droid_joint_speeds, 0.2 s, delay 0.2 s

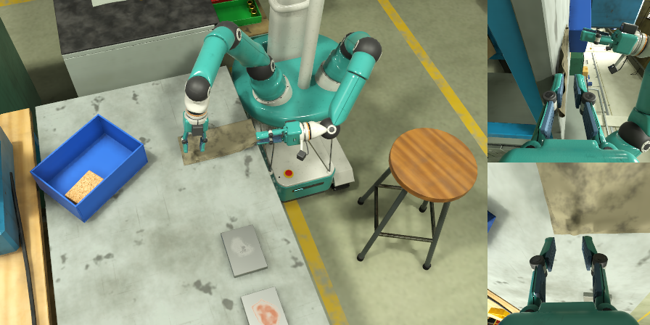R joints 28 13 64 -22 82 -25, 426 -545 924, 13 -15 -98, 11 98 -14, 40. L joints -36 54 87 95 56 134, 427 -319 882, -16 -99 -5, -4 -5 100, 16. Torso joints 305. Camera 1357 -680 2222, -53 17 -83, 30 96 1

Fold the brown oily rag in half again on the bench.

[0.00, 0.00, 0.00, 0.00, 0.00, 0.00, 0.58, 0.16, -0.14, 0.21, 0.00, 0.08, -0.16, 0.78, 0.000]
